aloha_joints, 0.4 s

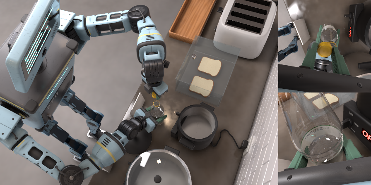R joints 85 14 -87 86 -129 25 16, 537 150 79, 35 81 -47, 91 -41 0, 62. L joints 118 32 -82 91 -84 101 125, 519 159 251, -1 -1 -100, 91 -42 0, 31. Torso joints 452. Camera 781 -332 1367, -26 37 -89, 90 42 -9
[2.056, 0.565, -1.431, 1.590, -1.458, 1.766, 2.186, 0.28, 1.491, 0.238, -1.513, 1.504, -2.247, 0.431, 0.282, 0.56, 0.452]

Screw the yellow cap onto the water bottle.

[2.041, 0.488, -1.439, 1.529, -1.481, 1.745, 2.195, 0.00, 1.492, 0.238, -1.513, 1.505, -2.246, 0.432, 0.283, 0.47, 0.451]
